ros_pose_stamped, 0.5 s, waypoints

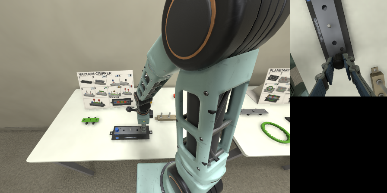R 312 134 77, 0 0 -100, 100 0 0, 25. Base. Camera 1 133 674, 70 -2 -71, -2 -100 0
pose: {position: {x: 0.3119, y: 0.1344, z: 0.0770}, orientation: {x: 0.707, y: 0.707, z: 0.001, w: 0.001}}
gripper: {position: 0.0254}
base: {forward: 0.0000, left: 0.0000, turn_left: 0.000}

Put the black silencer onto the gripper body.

pose: {position: {x: 0.3118, y: 0.1344, z: 0.0755}, orientation: {x: 0.771, y: 0.637, z: 0.001, w: 0.001}}
gripper: {position: 0.0008}
